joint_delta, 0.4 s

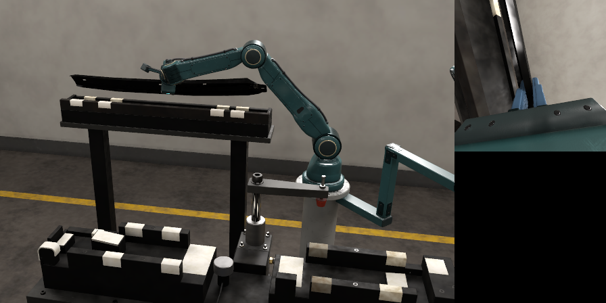R joints 40 36 75 67 18 -60, 273 -548 108, -38 -82 -43, -30 -33 90, 11. Camera 1132 1075 622, -52 -75 -40, -82 57 1

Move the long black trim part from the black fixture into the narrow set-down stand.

R506505496500497499490
